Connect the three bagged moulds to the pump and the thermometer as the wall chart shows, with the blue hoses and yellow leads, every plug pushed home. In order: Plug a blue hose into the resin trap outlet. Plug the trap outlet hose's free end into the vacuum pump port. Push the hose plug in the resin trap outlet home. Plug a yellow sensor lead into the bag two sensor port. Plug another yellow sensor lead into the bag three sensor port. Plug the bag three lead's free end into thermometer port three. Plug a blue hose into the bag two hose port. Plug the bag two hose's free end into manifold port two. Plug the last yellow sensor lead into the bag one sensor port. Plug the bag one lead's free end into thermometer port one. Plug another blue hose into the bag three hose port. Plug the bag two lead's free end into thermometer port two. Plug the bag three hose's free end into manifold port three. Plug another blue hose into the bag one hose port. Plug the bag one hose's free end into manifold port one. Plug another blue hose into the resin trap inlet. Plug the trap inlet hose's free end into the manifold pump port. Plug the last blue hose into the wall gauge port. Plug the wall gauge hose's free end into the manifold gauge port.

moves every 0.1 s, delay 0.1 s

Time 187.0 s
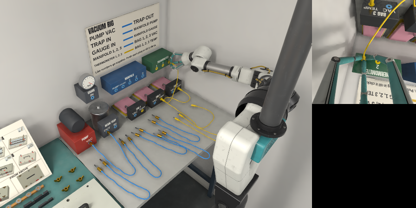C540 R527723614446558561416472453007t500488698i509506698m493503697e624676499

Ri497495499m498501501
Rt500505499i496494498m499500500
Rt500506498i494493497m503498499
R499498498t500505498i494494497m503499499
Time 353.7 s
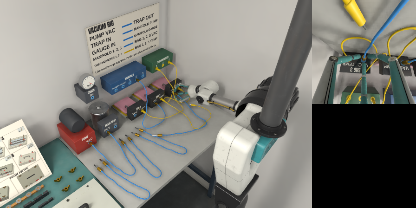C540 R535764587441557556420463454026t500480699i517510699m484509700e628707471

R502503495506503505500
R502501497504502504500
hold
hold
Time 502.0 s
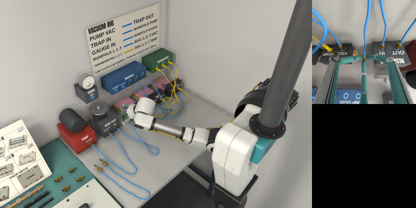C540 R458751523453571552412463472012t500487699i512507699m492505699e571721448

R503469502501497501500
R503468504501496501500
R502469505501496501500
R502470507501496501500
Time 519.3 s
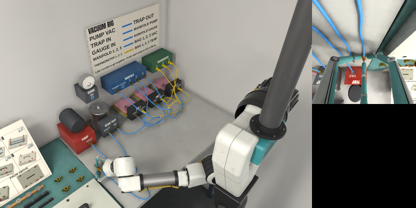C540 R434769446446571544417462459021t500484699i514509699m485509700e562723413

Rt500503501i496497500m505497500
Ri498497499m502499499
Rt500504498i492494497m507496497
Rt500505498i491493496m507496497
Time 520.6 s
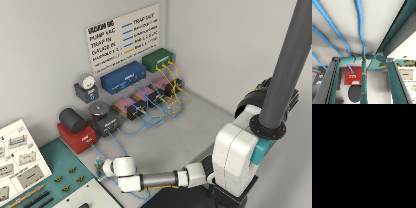C540 R434769446446571544417462459011t500488699i511508700m492504699e562723413

R500488498t500505498i494493497m503499499
R501488498
R500489498
R500492499
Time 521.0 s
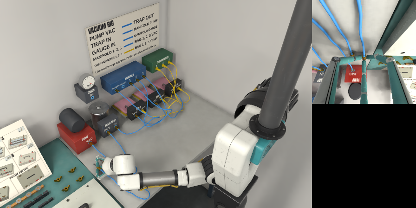C540 R434765446446572544417462459011t500487699i512507700m492505699e562723412

R500495499
hold
hold
hold
R500492498
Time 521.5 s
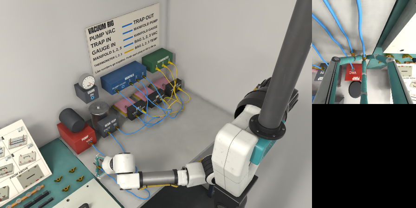C540 R434764446446572544417462459011t500487699i512507700m492505699e562723412

R501485498
R501478499i494492497m502500499
R502476501
R507477508
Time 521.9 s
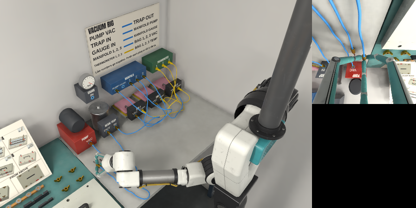C540 R434760446446572544417462459011t500487699i512507700m492505699e561723412

R512480515500501500500
R519483525501502500500
R522485531
R524485535
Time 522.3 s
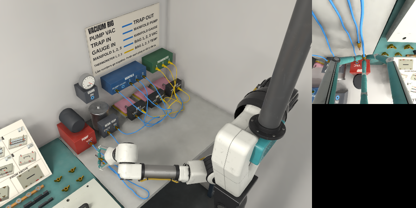C540 R438753451446571545417462460011t500487699i512507700m492505698e563723413

R522484536501501501500
R518482533i493493497m501499500
R513480529
R509477527500502500500
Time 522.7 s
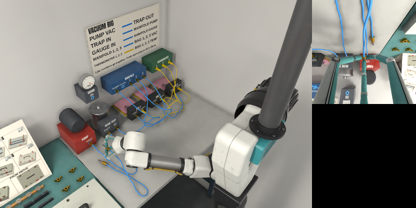C540 R445748463446571546417462460011t500487699i512507700m492505699e568725418

R505474526
R503472527501502500500
R501470527
R500469527501501500500
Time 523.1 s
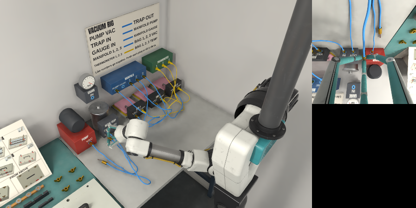C540 R447740473447570547416462462011t500487699i512507700m492505699e567725423

R497468527
R496469527500501500500
R494469527
R492471527501501500500
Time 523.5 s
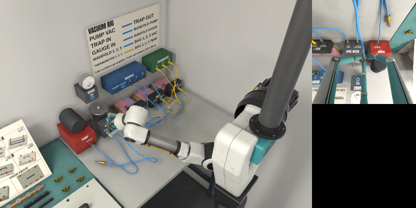C540 R446730482447570547416462462011t500487699i512507700m492505699e562722428

R489473526501501500500
R487477525
R485480525500501501500
R483483525500501501500
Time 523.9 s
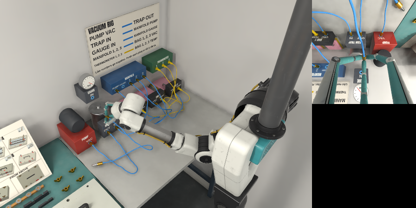C540 R442722491447570548415462463011t500487699i512507700m492505699e556718434

R482484526
R480486527
R479487527501501500500
R480489526
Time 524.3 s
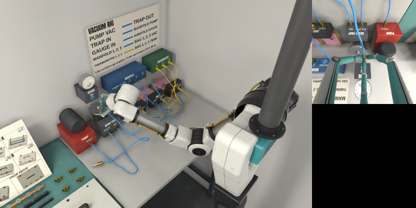C540 R436717501447570549415461464011t500487699i512507700m492505699e549713440

R482491523
R485493518
R489495514
R493497507500500501500
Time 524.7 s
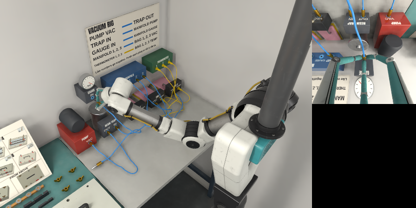C540 R430715509448569550415462464011t500487699i512507700m492505699e543708445

R497497503
hold
hold
hold
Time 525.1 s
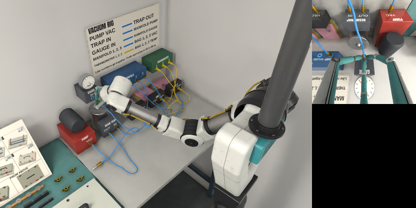C540 R429715510447569550415461464011t500487699i512507700m492505699e542706446

R500499498
hold
hold
hold
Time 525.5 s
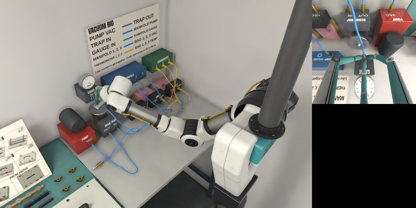C540 R429715510447569550415461464011t500487699i512507700m492505699e542706446

hold
R500500500
R499500501501500500500
R498500502
R497499502
R497499502
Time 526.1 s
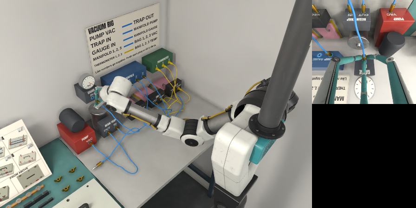C540 R428715511447569550415461464011t500487699i512507700m492505699e542706446

R497498501
R497498501
R497498501
R497498502i493494497m501498500
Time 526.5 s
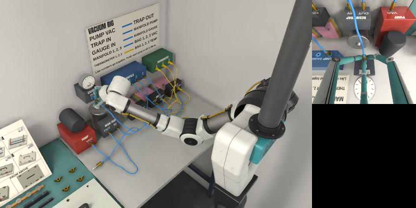C540 R427715512447569550415461464011t500487699i512507700m492505699e542705447

R497498502
R497498502
R497499502
R497499502
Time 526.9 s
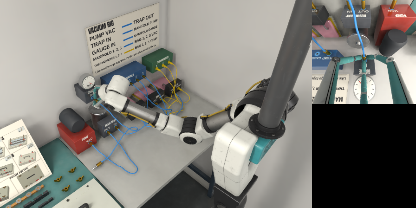C540 R426715513447569550415461464011t500487699i512507700m492504699e541704447

R498499502
hold
Rt500507498i492493497
Ri491492496m502498499
Rt500508498i490492496
hold
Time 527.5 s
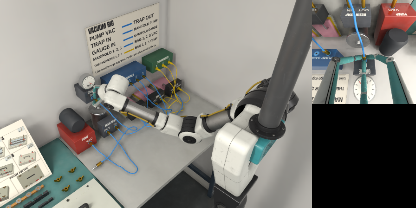C540 R426715514447569550415461464011t500487699i512507700m493504699e540704448

hold
Rt500504499i495496498m501499500
Rt500499500i500499500m500499500
Ri501500500m499501500
Rt500498500i501501500m498501500
Rt500498500i501501500m497502500
Rt500497500i502501500m497502500
Rt500497500i504502500m493504501
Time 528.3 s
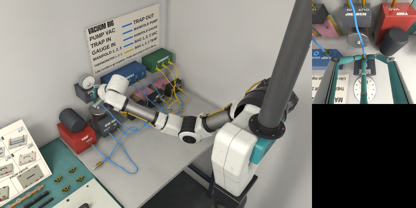C540 R425715514447569550415461464016t500484699i514508700m491505699e540704448

Ri503501500
Rt500498500i501500499m496503500
Rt500499500
R500499498501500501500i499500500m499501500
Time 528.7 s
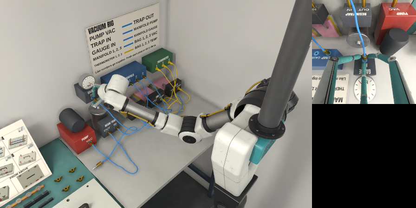C540 R425715514447569550415461464025t500481699i517509699m484509699e540704448

R501500497503500503500
R502502496506500506500
R503504495509500508500
R504505494510499510500
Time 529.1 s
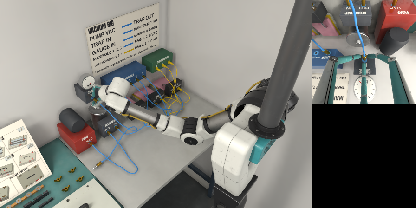C540 R426715514445565553417459463026t500481699i517510700m483510699e542705447

R504505493512499511500
R504506493512499512500
R504506494512500512500
R504505494511500511500
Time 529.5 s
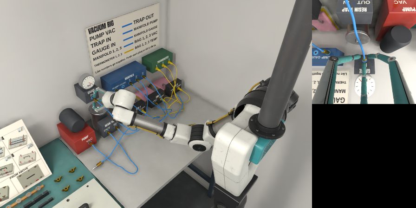C540 R427717513437550560422455457026t500481699i517510700m483510699e550712445

R503504495509500508500
R502502496506499505500
hold
R500499498
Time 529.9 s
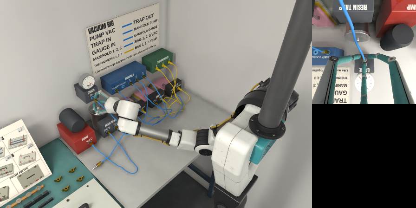C540 R427718512433539563426452452026t500481699i517510700m483510699e557717442

hold
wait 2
R500498498t500502499i497498499m502499499
R500497498t500508498i490494497m510494497
Rt500504500i496498500m504498500
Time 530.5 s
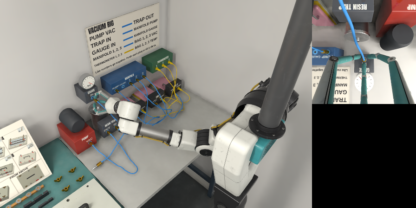C540 R427718512433539563427452452022t500482699i515508699m485509699e557717442

Rt500502501i498499501m502499501
Rt500502499i495497498m504498499
Rt500514494i481489491m518490492
Rt500524489i469482483m530483484
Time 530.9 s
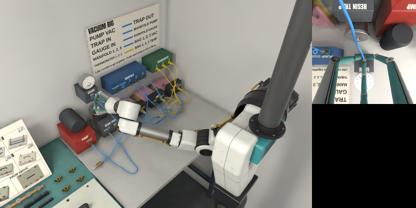C540 R427718512433539563427452452013t500487698i510506699m489506698e557717442

Rt500526489i467481482m533481482
Rt500524490i467480482m531482483
hold
R500499499
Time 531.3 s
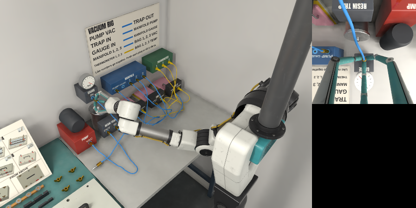C540 R427717512433538563427452452009t500489697i509506698m491505697e557717442

R499499500m531482484
R499499501
R498499502
R497500502
R496500503
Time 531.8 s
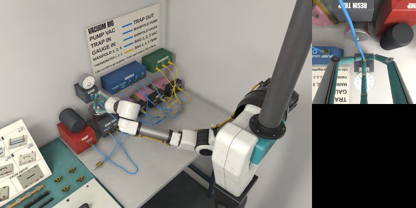C540 R427717512433538563427452451009t500489697i509506698m491505697e557717442

R496500504
R496500504
R496500504
R496500504i468479482
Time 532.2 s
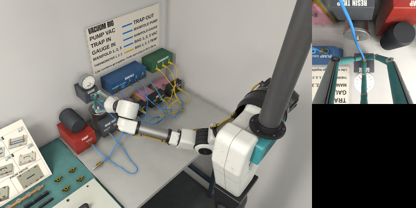C540 R426717513433538563427452451009t500489697i509506698m491505697e556716443

R496500504
R495501505
R495501506
R494501507
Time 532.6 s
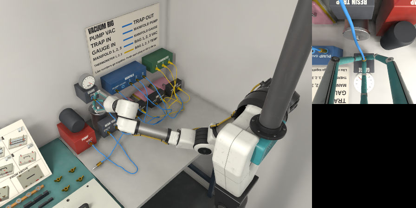C540 R425717514433538563427452451009t500488697i510505698m492505697e555715443

R493501508m529483485
R493501508
R494501507
R495501506
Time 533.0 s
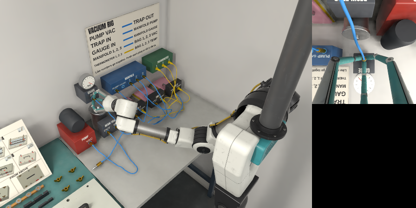C540 R424717515433538563427452451009t500488697i510505698m492505697e554715444

R495501506
R495501506
R495501506
Ri466480481m528483486
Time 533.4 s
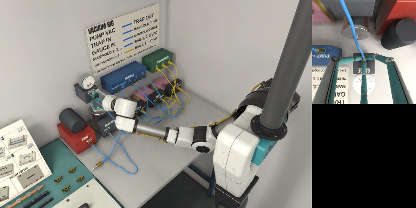C540 R423717516433538563427452451009t500488697i510505698m492505696e553714445

R495502506i466482482m530483485
hold
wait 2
R497502504
R498501503
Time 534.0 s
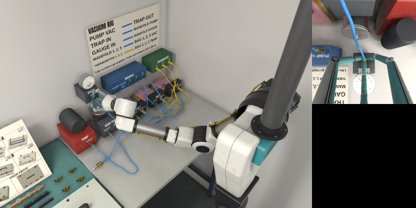C540 R423717516433538563427452451009t500488697i510505698m492505696e553714445

R500501501
R501501499
R502501497
R503501496
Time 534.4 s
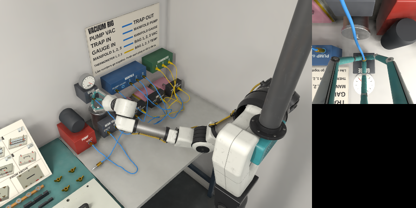C540 R423717515433538563427452451009t500488697i510506698m492505696e553714445

R503501496i467480482m531482484
hold
hold
R502500498t500521492i471482485m527484486
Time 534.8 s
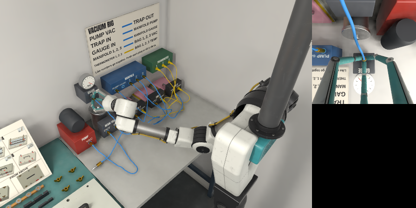C540 R424717515433538563427452451009t500489697i509506698m492505697e554715444

R501500499t500513495i481488491m518489492
Rt500505499i493496498m506496498
Rt500499500i501500500m499500500
Rt500499500i501500500m499501500
R500500499t500498500i501500500m499500500
hold
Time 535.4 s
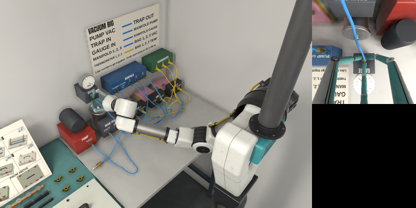C540 R424718515433538563427452452014t500487697i512508699m489507697e554715444

hold
Rt500501499i500500499
hold
Rt500501500
Rm501499499
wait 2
R504489495500498500500
R508480491500497499500
R513473486500494498500e513503511
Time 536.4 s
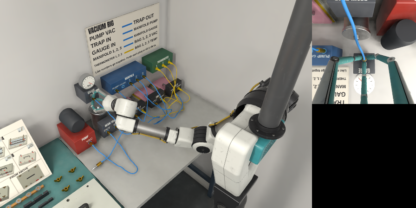C540 R424717515433539563427452451015t500486697i513508698m489507697e554715444

R516474481501491497500i499499500
R517482474501488496500t500498501i502501501m497502502
R516491467501485495500t500496501i504502501m496502502
R514498459500483494500t500495502m496502502
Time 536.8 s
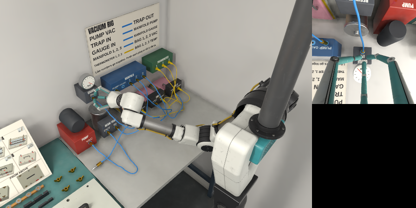C540 R429709509428541556431455443017t500486698i513508699m488507698e560716448

R511502453500482493500m497502501
R507503450500482493500
R505504450500482494500t500499500
R503504453500482494500i501500501
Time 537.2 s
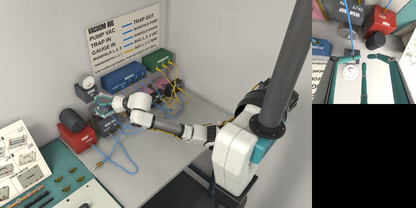C540 R433710493421546541440460431024t500481700i516510699m484510699e568718451

R503504456500481494500
R504505462500482493500m499500500
R505508466500482493500
R507511469500482494500
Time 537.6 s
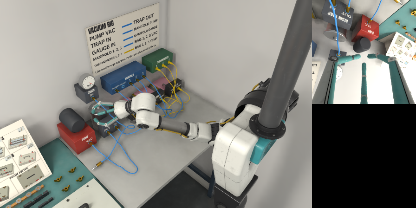C540 R434713479418551525453464420026t500481699i517510700m484510699e572718455

R507515469500481494500
R508519471500481494500
R507522471500482493500
R506525473500482493500
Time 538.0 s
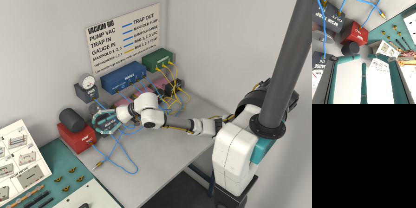C540 R437718468418557508468467411026t500481699i517510700m483510699e577716461

R505527474500482494500
R505530478500482494500
R504533479500482494500
R503535483500482493500
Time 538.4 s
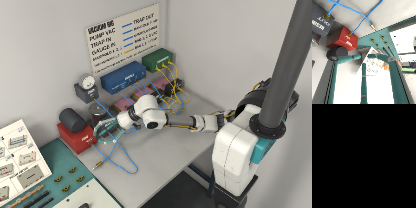C540 R439728460423563492484469406026t500481699i517510700m483510699e580714467

R500535485500481494500
R499536490500482494500e493486516
R496537492500482494500
R493540497501482494500
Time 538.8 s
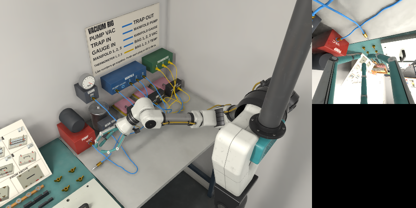C540 R440740455430568477502469405026t500481699i517510700m483510699e580709472

R490543502501483494500
R488543507501485494500
R488540508500487495500
R489532508500489496500
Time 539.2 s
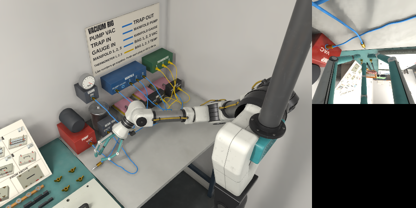C540 R437755455440572465517469406026t500481699i517510700m483510699e573705476

R492525506500492497500
R495514503
hold
R500501499
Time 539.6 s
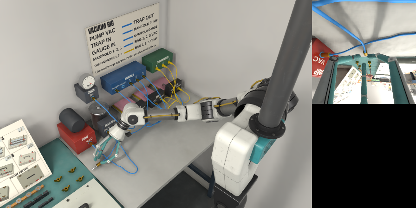C540 R435763458446574460525469408026t500481699i517510700m483510699e565701476

hold
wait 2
R500501498500499500500
R500503497500499499500
R500506496499499499500
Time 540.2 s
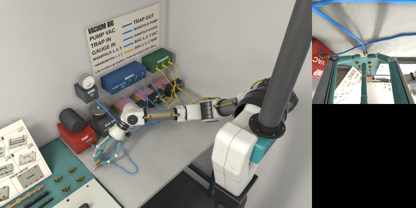C540 R435764458446574460525469408026t500481699i517510700m483510699e565701476

R500508495499499499500i499499499
R499510496t500505499i493496498m505497499
R499510496t500501500i499500500m501500500
R499508497
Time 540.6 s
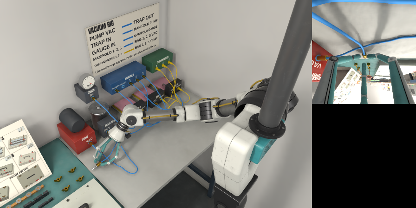C540 R435766457447574458526467409023t500482699i515508699m484509699e563701475

R499505497m498501501
R500503498
R500502499i501500500
Ri502500500
